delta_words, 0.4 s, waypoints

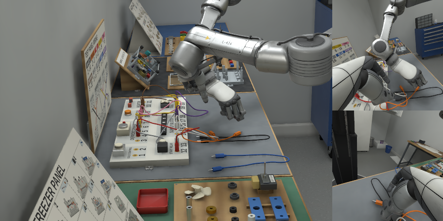R 192 669 1722, 23 96 18, 61 0 -79, 12, tips 16 31 122, 18 71 124, 7 47 80, -11 44 71. L 85 544 1613, 32 91 28, 25 20 -95, 11, tips 15 -31 134, 16 -70 135, 7 -47 80, -11 -43 72. Base. Camera 734, -2 34 94, 100 5 0

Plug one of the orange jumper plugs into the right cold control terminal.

R right 4 down 20 near 1 tipnear 2 ccw 8 tipleft 2 open 1t500500500i500500500m500500499r500500500 L right 29 down 11 near 13 tipaway 2 cw 5 tipright 3 open 1t500500500i500500500m501499499r500500500 B500500500
